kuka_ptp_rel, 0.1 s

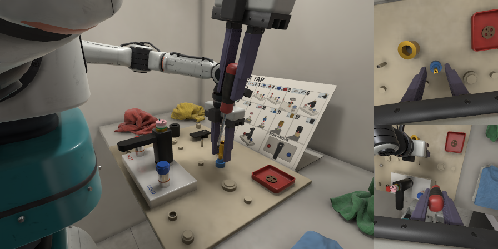R joints 115 42 -90 109 -63 88 -111, 395 -112 302, 0 21 -98, 0 -98 -21, 29. L joints 82 11 -93 74 83 -83 64, 505 26 56, 0 0 -100, 0 -100 0, 46. Torso joints 353. Base. Camera 117 -397 382, 49 79 -36, 85 -53 -2

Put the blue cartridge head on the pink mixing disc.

R: GRIP(0.3)
L: PTP_REL {A1 -0.40, A2 -0.17, A3 -0.14, A4 -0.48, A5 -0.28, A6 0.35, A7 -0.25}
